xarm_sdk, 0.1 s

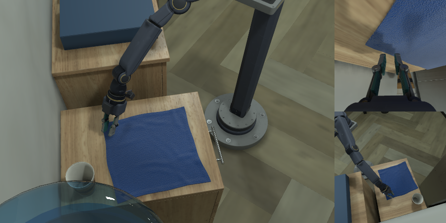R 699 -242 638, 50 1 -87, -3 100 0, 20. Camera 1124 328 1754, -45 -33 -83, -58 82 -1
arm.set_servo_cartesian([699.2, -242.0, 637.6, -179.8, 29.7, -178.2])
arm.set_gripper_position(178)

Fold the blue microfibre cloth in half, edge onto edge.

arm.set_servo_cartesian([699.2, -242.0, 622.6, -179.8, 29.7, -178.7])
arm.set_gripper_position(116)
